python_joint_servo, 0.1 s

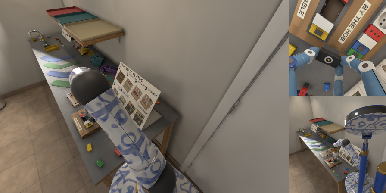R joints -15 37 -17 92 13 53 79, 561 26 103, -1 0 -100, 7 -100 0, 31, tips 0 -47 148, 8 8 147, -8 8 148. Torso joints 476. Base. Head -39 45. Camera 3 100 743, 55 -44 -70, -63 -78 0
arm.servo_j([-0.264, 0.647, -0.300, 1.614, 0.229, 0.922, 1.382])
arm.gripper.move(0.031)
arm.move_thumb(0.000, -0.047, 0.148)
arm.move_index(0.008, 0.008, 0.147)
arm.move_middle(-0.008, 0.008, 0.148)
torso.move(0.476)
base.move(0.000, 0.000, 0.000)
head.move(-0.677, 0.782)

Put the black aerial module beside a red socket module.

arm.servo_j([-0.286, 0.772, -0.304, 1.386, 0.238, 1.029, 1.474])
arm.gripper.move(0.016)
arm.move_thumb(0.000, -0.035, 0.146)
arm.move_index(0.007, 0.001, 0.145)
arm.move_middle(-0.006, 0.000, 0.145)
